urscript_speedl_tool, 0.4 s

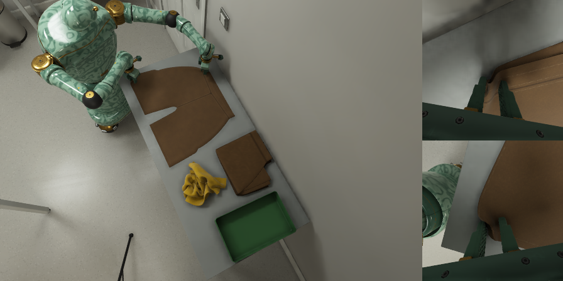R -387 1429 874, 1 100 0, 88 0 -47, 22. L 54 1428 958, 1 100 1, -15 1 -99, 22. Base. Camera 2224, 6 94 33, 100 -6 0

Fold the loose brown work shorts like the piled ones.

speedl(in_tool([0.000, 0.012, 0.000, 0.01, 0.01, 0.01]), a=5) # right
rq_move(235) # right
speedl(in_tool([0.000, 0.013, 0.000, 0.01, 0.01, 0.00]), a=5) # left
rq_move(235) # left
set_base([0.000, 0.000, 0.000])
